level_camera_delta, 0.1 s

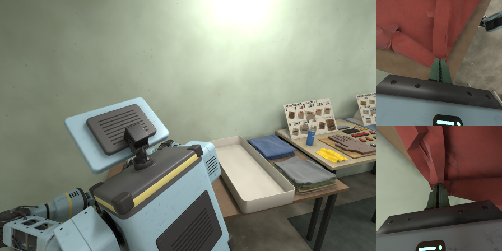R -573 838 1160, -64 57 52, -6 63 -78, 4. L -493 832 694, -2 99 15, 18 15 -97, 3. Base. Camera 906, -4 40 92, 100 9 0

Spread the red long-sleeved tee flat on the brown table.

R493513498494500492500 L492515499500500500498 B500500500
